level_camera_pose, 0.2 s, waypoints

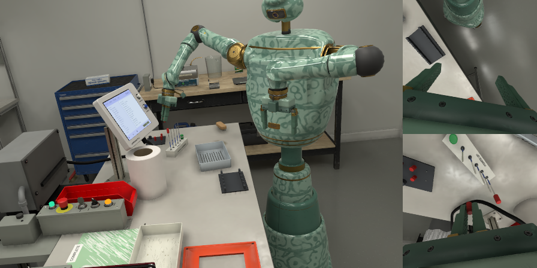R -256 585 1736, -27 94 -21, 63 1 -78, 10. L 233 497 1229, 0 100 0, 74 0 -67, 110. Base. Camera 769, -4 37 93, 99 11 0
R436646684473594479563501422010 L558624557500600500574500433110 B500500500

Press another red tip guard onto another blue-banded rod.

R442649676473594479563500422000
